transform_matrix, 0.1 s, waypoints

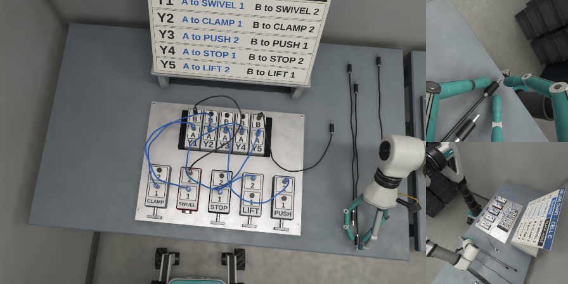R 308 -462 22, -70 11 -71, -21 91 35, 24, tips 0 -18 200, 16 9 199, -16 9 200. Base. Camera 310 -67 1083, 24 1 -97, 2 -100 -1
matrix: -0.684 -0.215 -0.697 0.308 -0.398 0.911 0.110 -0.462 0.611 0.352 -0.709 0.022; gripper: 0.024; thumb: 0.000 -0.018 0.200; index: 0.016 0.009 0.199; middle: -0.016 0.009 0.200
base: 0.000 0.000 0.000

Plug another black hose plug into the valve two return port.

matrix: -0.683 -0.216 -0.697 0.306 -0.399 0.910 0.109 -0.463 0.611 0.353 -0.708 0.017; gripper: 0.022; thumb: 0.000 -0.018 0.199; index: 0.015 0.009 0.199; middle: -0.015 0.008 0.200
